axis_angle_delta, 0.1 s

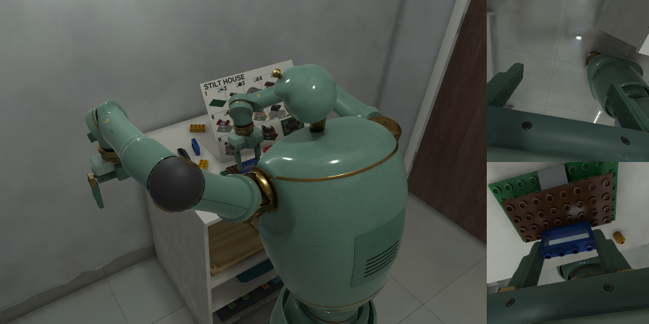R 452 -2 67, -22 -3 -97, -6 -100 5, 63. L 327 467 254, 0 0 -100, 0 -100 0, 110. Base. Camera -440 650 926, 65 -46 -61, -56 -83 2

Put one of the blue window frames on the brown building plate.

right position: 0.2 -0.2 -0.8; rotation: 0.81 0.59 -0.01 3.2; gripper: 5.3
left position: 0.0 0.0 0.0
base: 0.0 0.0 0.0
